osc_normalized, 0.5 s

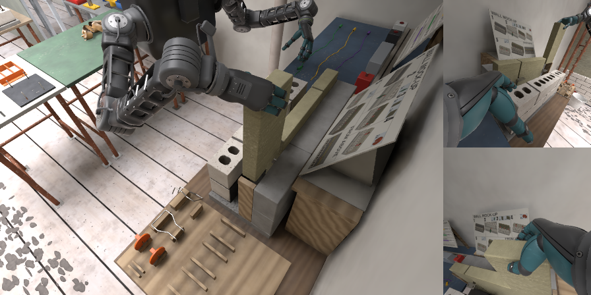R 621 -165 1294, -13 73 -67, 98 18 0, 43, tips 14 17 124, 20 75 125, 4 75 125, -13 76 122. L 323 370 1040, -14 -70 -70, -96 27 -9, 96, tips 15 12 123, 21 -106 124, 4 -106 125, -13 -107 122. Base. Camera 905 -542 1672, -50 39 -78, 67 74 -6

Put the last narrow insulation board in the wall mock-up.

[0.006, -0.016, -0.303, 0.000, 0.000, 0.000, 0.40, 0.000, 0.000, 0.000, 0.000, 0.000, 0.000, 0.000, 0.000, 0.000, 0.000, 0.000, 0.000, 0.000, 0.000, 0.000, 0.000, 0.000, 0.000, -1.00, 0.000, 0.000, 0.000, 0.000, 0.000, 0.000, 0.000, 0.000, 0.000, 0.000, 0.000, 0.000, 0.000, 0.000, 0.000]
